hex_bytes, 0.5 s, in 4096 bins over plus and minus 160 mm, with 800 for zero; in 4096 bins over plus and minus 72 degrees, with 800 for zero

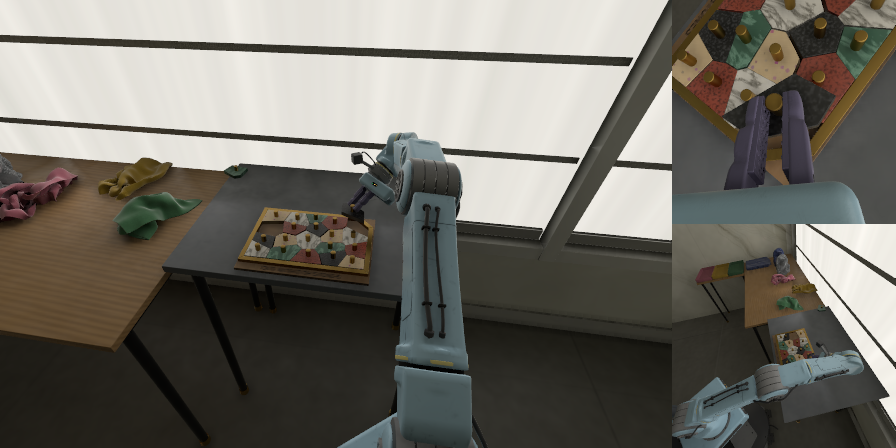R 47 518 701, -67 58 -46, -58 -3 81, 12. Base. Head -27 40. Camera 1447, 0 64 77, 100 0 0

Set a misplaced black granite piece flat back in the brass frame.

B20C0CB619FE5853F6E6B800800800800800
